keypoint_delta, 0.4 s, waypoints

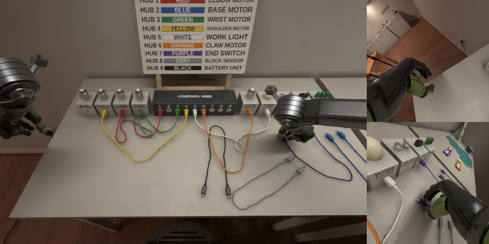R 369 524 343, -1 100 3, 97 0 26, 22, tips 15 28 125, 23 65 126, 6 65 126, -10 40 66, -21 39 59. L -427 403 287, 1 100 3, 100 -1 -1, 23, tips 15 -28 124, 23 -65 125, 6 -66 125, -10 -40 66, -22 -40 59. Base. Head 0 52. Camera 547, 0 79 62, 100 0 0

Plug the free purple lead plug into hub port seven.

R500509500495500500503499503t500500500i500500500m500500499r500500500l500500500 L500500500495499499504499499t500501500i500500500m500500500l500500500 B500500500
